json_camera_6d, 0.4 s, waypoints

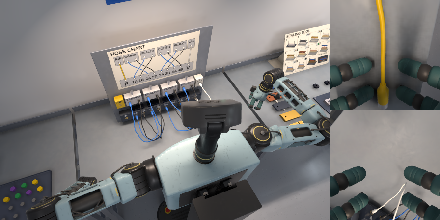R 479 -33 1122, -10 56 82, -36 75 -55, 40, tips 19 -28 112, 19 28 113, -19 28 112, -19 -28 112. L -333 460 1074, 5 60 80, 32 75 -58, 26, tips 19 21 108, 19 -22 108, -19 -20 108, -19 21 108. Base. Camera 1115, -4 -60 -80
{"right": {"position": [0.479, -0.033, 1.122], "rotation": [0.927, 0.355, -0.123, -0.361, 0.751, -0.553], "gripper": 0.040, "thumb": [0.019, -0.028, 0.112], "index": [0.019, 0.028, 0.113], "middle": [-0.019, 0.028, 0.112], "ring": [-0.019, -0.028, 0.112]}, "left": {"position": [-0.333, 0.460, 1.074], "rotation": [0.947, -0.284, 0.152, 0.318, 0.751, -0.579], "gripper": 0.026, "thumb": [0.019, 0.021, 0.108], "index": [0.019, -0.022, 0.108], "middle": [-0.019, -0.020, 0.108], "ring": [-0.019, 0.021, 0.108]}, "base": [0.000, 0.000, 0.000]}

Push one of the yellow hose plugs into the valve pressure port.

{"right": {"position": [0.479, -0.033, 1.123], "rotation": [0.927, 0.355, -0.124, -0.361, 0.751, -0.553], "gripper": 0.039, "thumb": [0.019, -0.028, 0.112], "index": [0.019, 0.028, 0.112], "middle": [-0.019, 0.028, 0.112], "ring": [-0.019, -0.028, 0.112]}, "left": {"position": [-0.333, 0.463, 1.076], "rotation": [0.947, -0.284, 0.151, 0.318, 0.750, -0.580], "gripper": 0.016, "thumb": [0.019, 0.017, 0.109], "index": [0.019, -0.016, 0.109], "middle": [-0.019, -0.016, 0.109], "ring": [-0.019, 0.017, 0.109]}, "base": [0.000, 0.000, 0.000]}
